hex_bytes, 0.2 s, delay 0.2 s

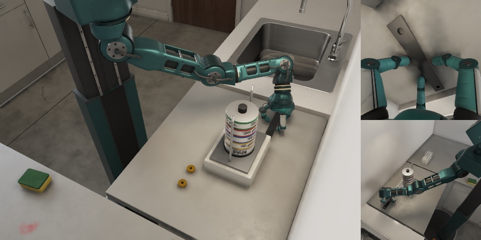R 323 925 882, 0 100 0, -1 0 100, 53, tips 0 -35 142, 30 17 142, -30 18 143. Base. Camera 932, -5 71 71, 100 7 0

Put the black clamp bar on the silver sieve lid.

7FB800819800800800B288008137F67E07F37F68257F07F4800800800
